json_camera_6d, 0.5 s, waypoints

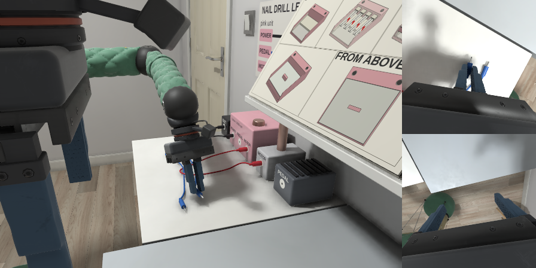R -104 56 220, 1 93 37, 25 36 -90, 110. L -10 131 688, 19 98 3, -87 19 -45, 10. Base. Camera 411, -1 -93 -37
{"right": {"position": [-0.104, 0.056, 0.220], "rotation": [0.967, -0.105, 0.231, 0.254, 0.356, -0.899], "gripper": 0.110}, "left": {"position": [-0.010, 0.131, 0.688], "rotation": [0.446, -0.058, -0.893, -0.874, 0.186, -0.449], "gripper": 0.010}, "base": [0.000, 0.000, 0.000]}

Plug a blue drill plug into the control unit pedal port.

{"right": {"position": [-0.104, 0.055, 0.220], "rotation": [0.967, -0.105, 0.231, 0.254, 0.356, -0.900], "gripper": 0.110}, "left": {"position": [0.013, 0.070, 0.746], "rotation": [0.731, -0.147, -0.667, -0.611, 0.296, -0.735], "gripper": 0.000}, "base": [0.000, 0.000, -0.001]}
